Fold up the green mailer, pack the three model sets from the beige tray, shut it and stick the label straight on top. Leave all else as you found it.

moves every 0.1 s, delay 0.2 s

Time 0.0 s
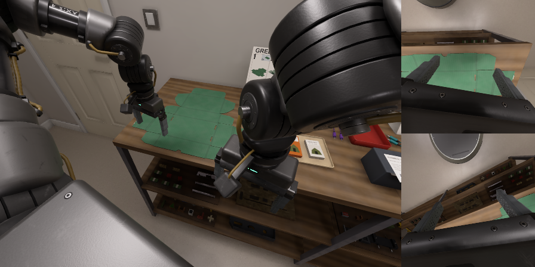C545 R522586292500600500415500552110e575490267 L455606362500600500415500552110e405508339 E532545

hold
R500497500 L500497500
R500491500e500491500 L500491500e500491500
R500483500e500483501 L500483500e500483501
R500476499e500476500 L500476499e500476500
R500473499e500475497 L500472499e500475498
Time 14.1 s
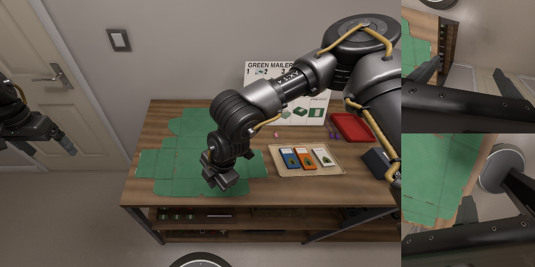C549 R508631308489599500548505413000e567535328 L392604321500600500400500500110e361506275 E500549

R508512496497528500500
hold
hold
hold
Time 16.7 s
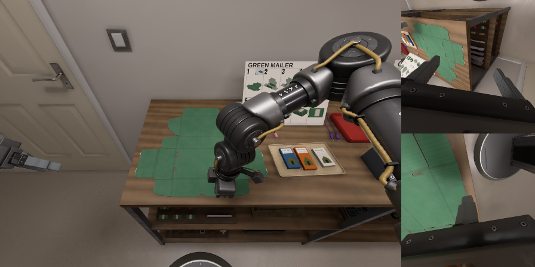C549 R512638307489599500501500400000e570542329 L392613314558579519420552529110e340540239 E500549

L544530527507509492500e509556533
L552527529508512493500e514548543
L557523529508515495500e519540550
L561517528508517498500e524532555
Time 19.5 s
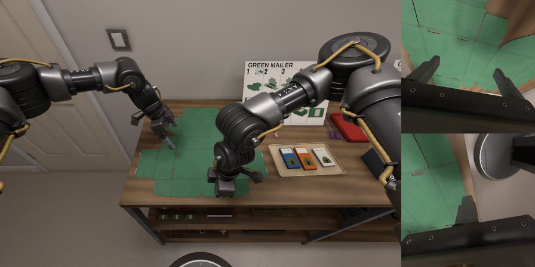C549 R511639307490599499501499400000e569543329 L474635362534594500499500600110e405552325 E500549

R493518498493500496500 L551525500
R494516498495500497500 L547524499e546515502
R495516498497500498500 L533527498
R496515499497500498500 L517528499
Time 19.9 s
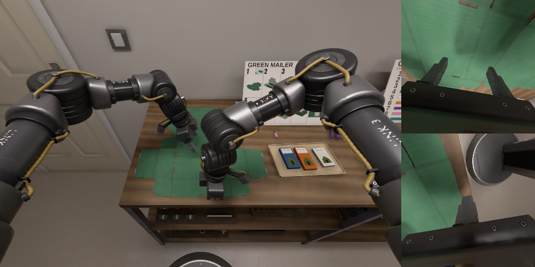C549 R507647305497599487500487401000e562550329 L496645362534594499500501600080e424560328 E500549

R497514500 L506524500
R498512502499500499500 L501515501
R499511502 L500510501
R500510501 L500511500
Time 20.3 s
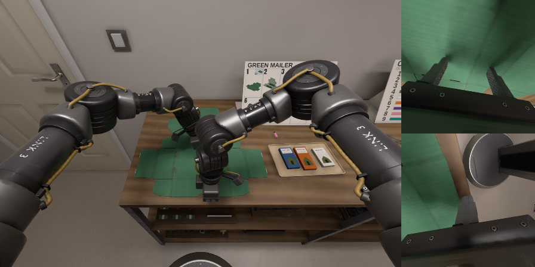C549 R506654305500599483500483401000e558556329 L505656361534594499499501600080e435567328 E500549

R501507501
L500511500
R500501503
L501511499500501500500
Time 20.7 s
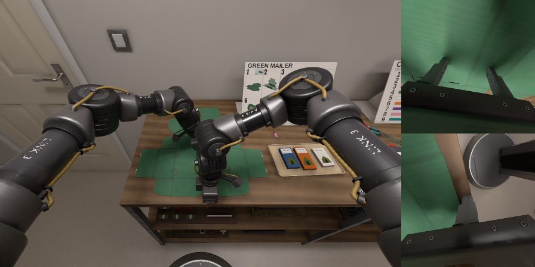C549 R506658306500599483500483401000e558560330 L505657363534594500499500600080e436569329 E500549

hold
L500511499
hold
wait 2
R501500503
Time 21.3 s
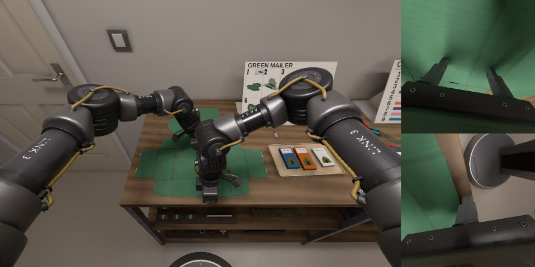C549 R506658306500599483500483401000e558559330 L505657362535594500500500600080e435569329 E500549

hold
hold
R500501502
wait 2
R501501507e501494500
R502501512e502495500
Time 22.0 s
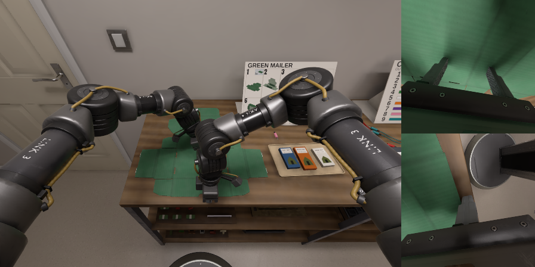C549 R506658307500599483500483401000e558559330 L505657362535594500500500600080e435569329 E500549

R501500511
R501500507501500500500
R501499506505500500500
R501497506509500500500
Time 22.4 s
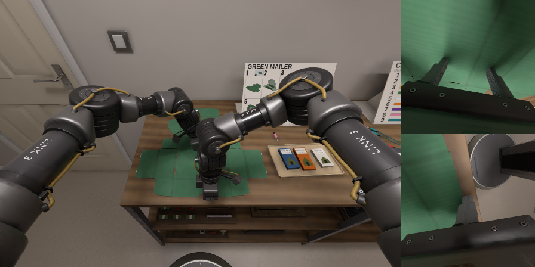C549 R506659309500598482500482402000e558560330 L505658363535594500500500600080e436569329 E500549

R501494506513500500500
R501492506516500500500
R501490508519500500500 L500512499
R501488509520500500500
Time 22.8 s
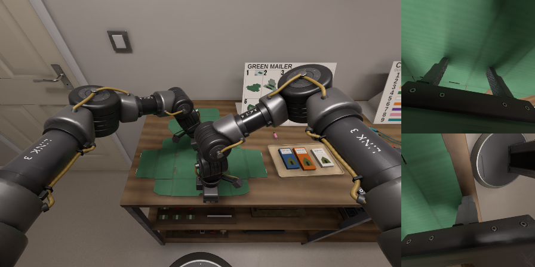C549 R506657309500600495500495400000e557558330 L505658363535594500500500600080e436569329 E500549

R500486511520500500500e471482496 Le502506500
R500485513518500500500
R500485516514500500500
R500486518510500500500
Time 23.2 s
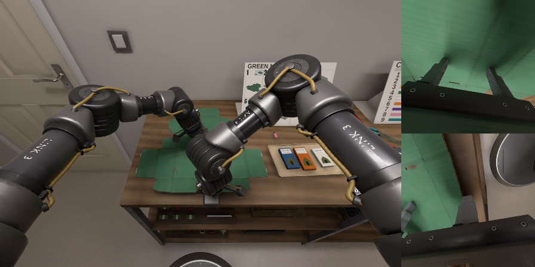C549 R506652311500598521500521402000e548552329 L505658363535594500500500600080e436569329 E500549

R500488522507500500500
R500492524504500501500
R502495528502500507500
R505498532500500513500
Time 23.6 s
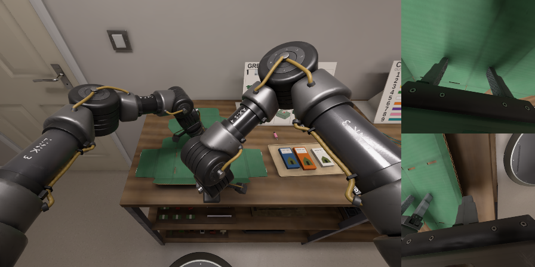C549 R506646316500595532500532405000e542546328 L505658363535594500500500600080e436569329 E500549

R509500535498501516500
R512503534497501515500
R514510533497501513500
R516515531497500512500e564525492
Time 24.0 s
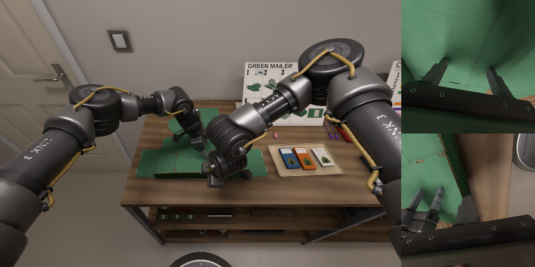C549 R507641326482593532495531405000e563545330 L506658363535594500500500600079e437569329 E500549

R518521527498501510500 L500512499
R518524522498501507500
R510517513
L500511499500501501500
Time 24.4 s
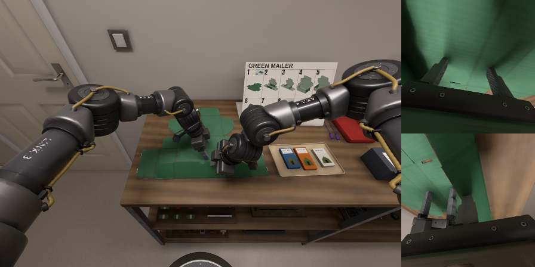C549 R511645337466589530490528405000e589553327 L506657363535594500499500600080e436569329 E500549

hold
R502502502
R501496494499500498500
R501489484498500496500 L500511499
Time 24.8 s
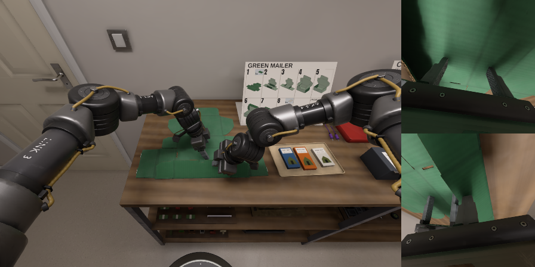C549 R512647339464589529490527404000e594558325 L506657363535594500499500600080e436568329 E500549

R502488475497499494500
R504491470496499493500
R508496467494498492500e479483505
R513501465493498493500e482486504
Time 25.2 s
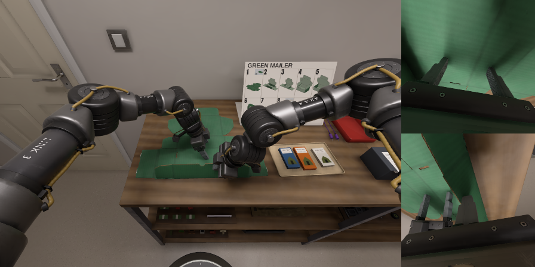C549 R512643331469591526492525404000e589553327 L506657363534594500499500600080e436568329 E500549

R518505467492498495500e496495501
R522508471492498496500
R525508475492498497500
R525510477493499497500
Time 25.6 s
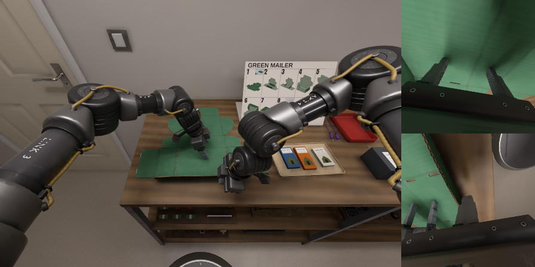C549 R518643316477596517496517401000e584547328 L506657363535594500499500600080e436568329 E500549

R515506486
R505503496498500500500
hold
R500501502
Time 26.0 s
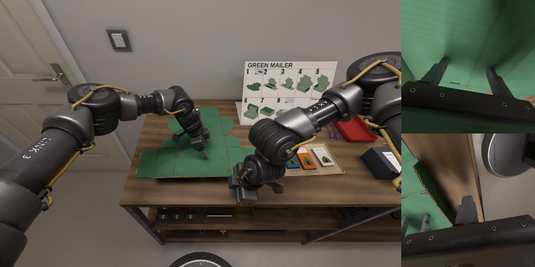C549 R525645308479597510498510400000e589550327 L505657363534594500499500600080e435568329 E500549

hold
R507503502499499500540
R518509502499499500540
R528514503499499500540
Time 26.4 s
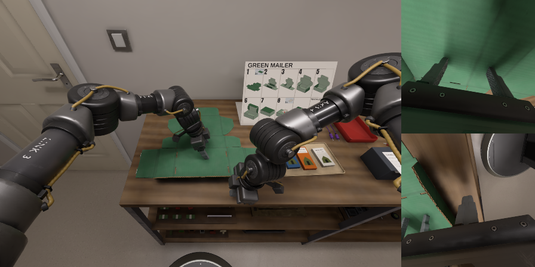C549 R526645308479597509498509400000e590550326 L506657363534594500499500600080e436568329 E500549

R531515506499499501540
R526514513498499502540e538509482
R519513523498499503536
R511510531497499505500
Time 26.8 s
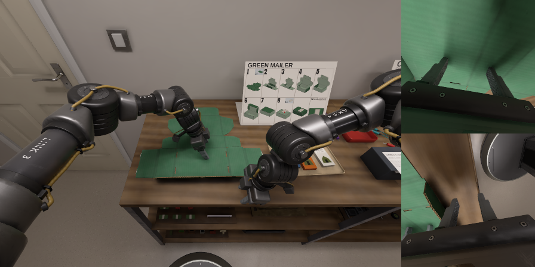C549 R536650309478597507500507400047e603555322 L505657363534594500499500600080e435568329 E500549

R505507534497499506500
R498504535497499507500
R490503534496500507500
R481502529497500506500
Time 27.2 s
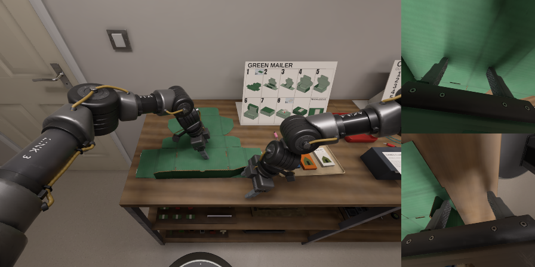C549 R540654321471596503501503400075e614557316 L506657363534594500499500600080e436568329 E500549

R473502521499500505500e483503510
R468501512500500504500
R467501505
R474501500
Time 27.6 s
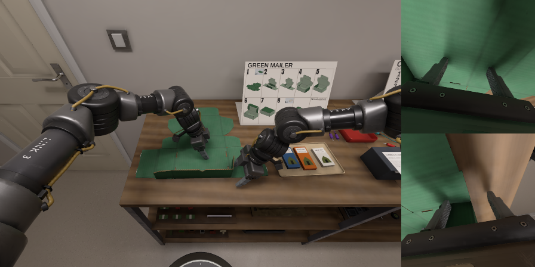C549 R532654331464593500501500400075e611560317 L506657363534594500499500600080e436568329 E500549

R487501500
hold
hold
R498501501500500500490
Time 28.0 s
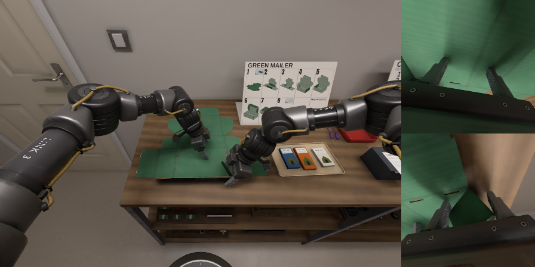C549 R523654331463593500501500400076e603561321 L506657363534594500499500600080e436568329 E500549

R494500501500500500490
R492500502500500500460
R492500502500500500460
R493501502499500500460
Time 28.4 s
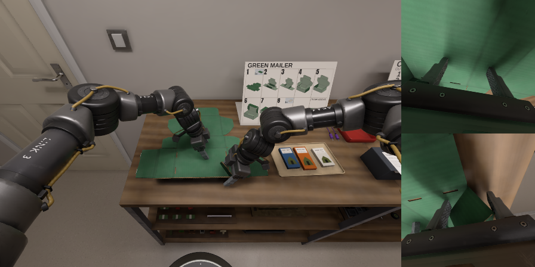C549 R522654331463593500501500400067e602561322 L506657363534594500499500600080e436568329 E500549

R494501501499500500490
R496501502500500500490
R499501502500500500490
R500502502500500500465
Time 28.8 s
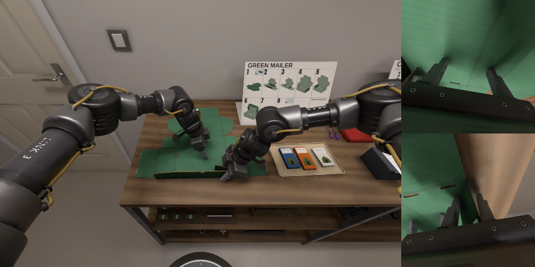C549 R519654331463593500501500400042e600561323 L506657363534594500499500600080e436568329 E500549

hold
hold
hold
hold
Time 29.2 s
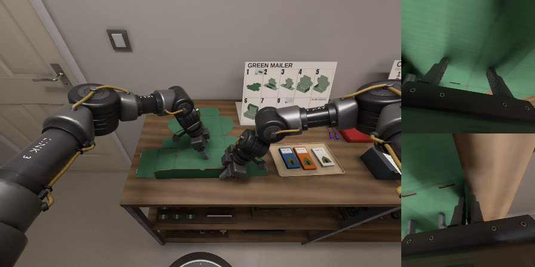C549 R518654331463593500501500400010e599562323 L506657363534594500499500600080e436568329 E500549

R501501503500500500500
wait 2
R501501504500500500540 L499509499
R502501504500500500540 L499507499
R507500504500500500540
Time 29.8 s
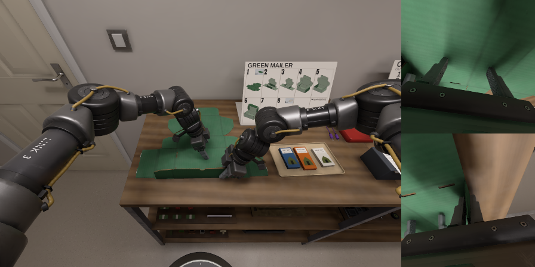C549 R519654331463593499502500400010e599562323 L506657363534594500499500600080e436568329 E500549

R512499503500500500540
R518497502500500500540
R524494502500500498529e515489494
R530485504500500495500e515479494
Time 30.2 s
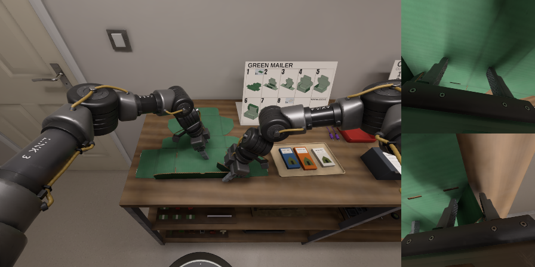C549 R522654331463593499502500400053e601561321 L506657362534594500499500600080e435568329 E500549

R534475506500500492500e514469495
R531466509500500490500e505462497
R526464511500498488500
R517477518501488489500
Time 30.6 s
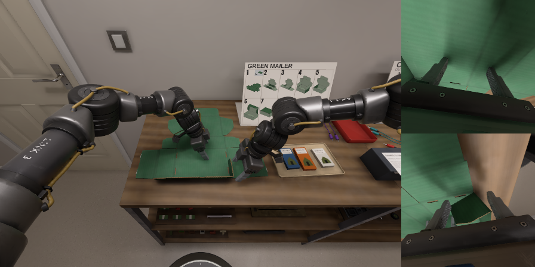C549 R534646333470595500501501400075e608553319 L505657362534594500499500600080e436568329 E500549

R511496523501476490500
R508507526501470492500
R508508527501469492500 L499506499
R508507526502469493500e471492510 L499499500500500501500
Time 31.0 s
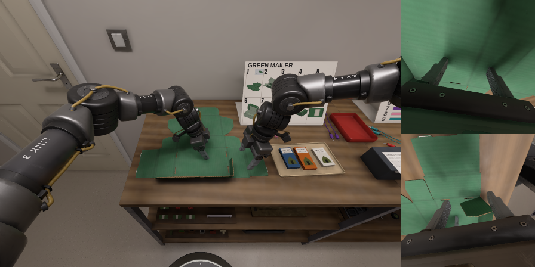C549 R541639340484599497524501403075e604542320 L506657362534594500500500600080e435568329 E500549

R508506526502469493500e470490509 L497491501
R508506526502469493500e469496509 L486486502500499500500
R508506525503469492500e474506508 L475488501
R507507526503469493500e476509507 L472499500
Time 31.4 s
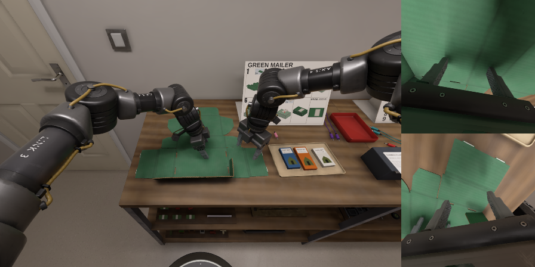C549 R545642350496600494564498423075e591539324 L504655362534594500499500600080e435567328 E500549

R507507527502469493500e478510506 L476509499
R508507528502469493500e480511505 L487513500
R509508527502469493500e483512504 L496512500
R509507526502469493500e482508503 L501511500
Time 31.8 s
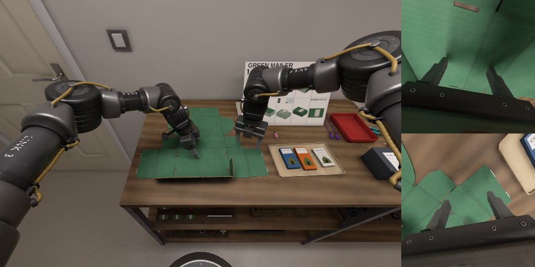C549 R548644362508600498590492458075e582542327 L495656362534594500498500600080e426566328 E500549

R507505525503470493500e484509503 L501510499
R504504517502481495500e492508501 L501511499
R502503508
R501503502500499500500
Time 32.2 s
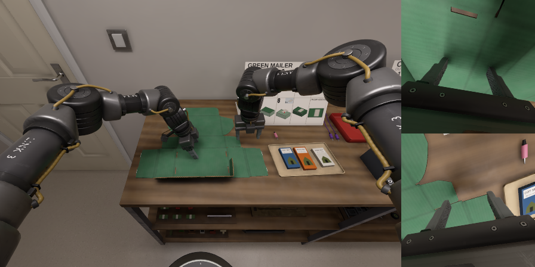C549 R551648372517598507599483499075e574547329 L494658363534594500499500600080e425569329 E500549

R501499502 L502511499
R501501501
R501501502500500500460
R501502502500500500460
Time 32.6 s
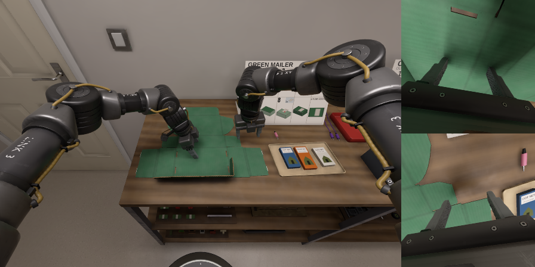C549 R552646373517598507598483501075e574546329 L494656363534594500499500600080e425567329 E500549

R501502502500500500460
R501501501500500500460
R500501502500500500460
R500501502499500500465 L501511499
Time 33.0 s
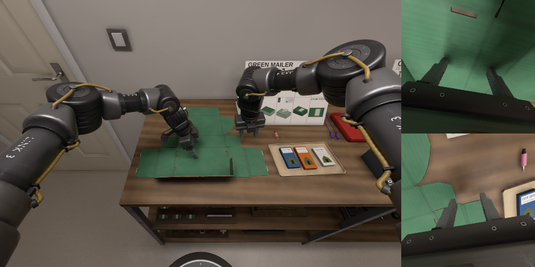C549 R552646373517598508598482501040e574546329 L494656363534594500499500600080e425567329 E500549

hold
hold
hold
hold
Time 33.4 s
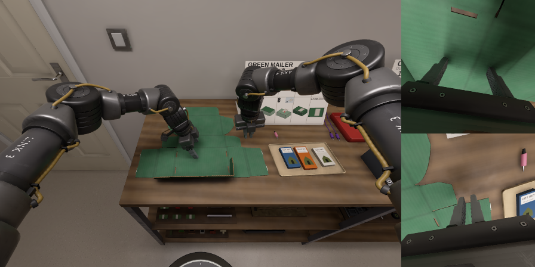C549 R552646373517598507598482501005e574546329 L494656363534594500498500600080e425567329 E500549

R499504502
R498510502
R497514501500500500500
R497516501
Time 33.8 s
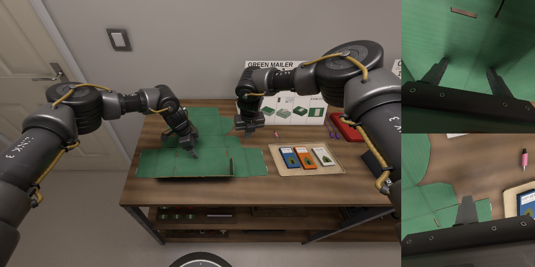C549 R551647373517598507598482501000e574546329 L494656363534594500498500600080e425567329 E500549

R497515501
R497515502
R496515502
R496514502
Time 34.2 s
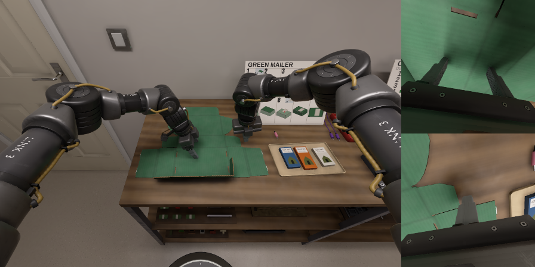C549 R550653373518598507598482501000e572550330 L494656363534594500498500600080e425567329 E500549

R494511502
R491507501
R491503501
R493503501
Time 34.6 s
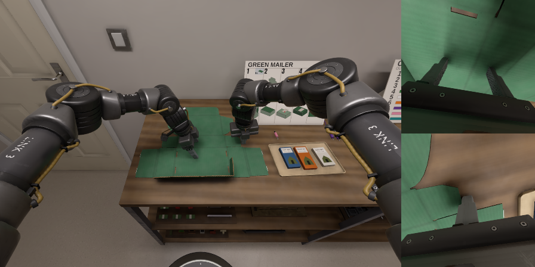C549 R548657373518598507598482501000e569555330 L494656363534594500498500600080e425567329 E500549

R494502501500499503500
R494500501501499507500
R495498501502500512500
R496495501503500516500
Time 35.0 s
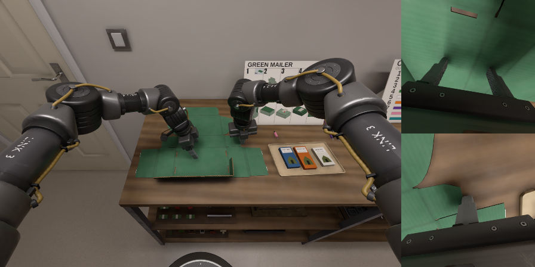C549 R547657373517598508599483502000e568555330 L494656363534594500498500600080e425567329 E500549

R494492501504500518500
R492489501505499520500
R490488501504500520500
R487487501503500520500
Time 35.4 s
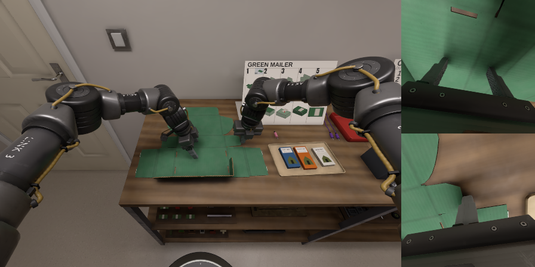C549 R546655373496599513600503501000e583553328 L494656363534594500498500600080e425567329 E500549

R485487501502500517500
R483487501500499513500
R480490501499499509500
R477493502500499506500
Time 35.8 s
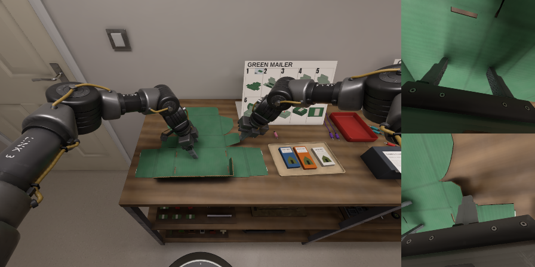C549 R544649373473595518596527501000e599553323 L493656363533594500498500600080e424567329 E500549

R479495502500500503500e492498504
R479496502500500500500e485496506 L501511499
R478498501500500498500e480494509
R477500501500501496500e477498509 L502511499
